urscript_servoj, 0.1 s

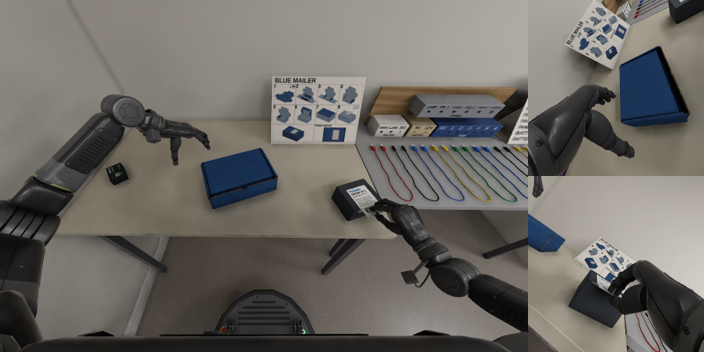R joints -46 73 0 112 69 33 -12, 375 -362 882, 71 24 -66, 62 21 75, 2, tips 15 38 124, 23 54 125, 6 56 125, -10 43 56, -22 41 51. L joints 58 48 -44 90 79 -73 -19, 537 241 982, 1 0 -100, -66 75 -1, 96, tips 15 12 123, 21 -106 124, 4 -106 125, -13 -107 122, -28 -104 102. Torso joints 322. Base. Head 0 49. Camera 78 0 1410, 65 0 -76, 0 -100 0
servoj([-0.8026, 1.2694, 0.0086, 1.9596, 1.2102, 0.5803, -0.2057]) # right
rq_move(250) # right
set_thumb([0.015, 0.038, 0.124]) # right
set_index([0.023, 0.054, 0.125]) # right
set_middle([0.006, 0.056, 0.125]) # right
set_ring([-0.010, 0.043, 0.056]) # right
set_little([-0.022, 0.041, 0.051]) # right
servoj([1.0136, 0.8341, -0.7730, 1.5684, 1.3748, -1.2689, -0.3289]) # left
rq_move(0) # left
set_thumb([0.015, 0.012, 0.123]) # left
set_index([0.021, -0.106, 0.124]) # left
set_middle([0.004, -0.106, 0.125]) # left
set_ring([-0.013, -0.107, 0.122]) # left
set_little([-0.028, -0.104, 0.102]) # left
set_torso([0.322])
set_base([0.000, 0.000, 0.0000])
set_head([-0.0020, 0.8486])

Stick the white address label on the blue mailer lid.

servoj([-0.9124, 1.2840, 0.0943, 1.9782, 1.2164, 0.5953, -0.2035]) # right
rq_move(255) # right
set_thumb([0.016, 0.046, 0.121]) # right
set_index([0.022, 0.049, 0.123]) # right
set_middle([0.006, 0.051, 0.123]) # right
servoj([1.0135, 0.8356, -0.7726, 1.5722, 1.3744, -1.2693, -0.3264]) # left
set_base([0.000, 0.000, 0.0011])
set_head([-0.0004, 0.8483])
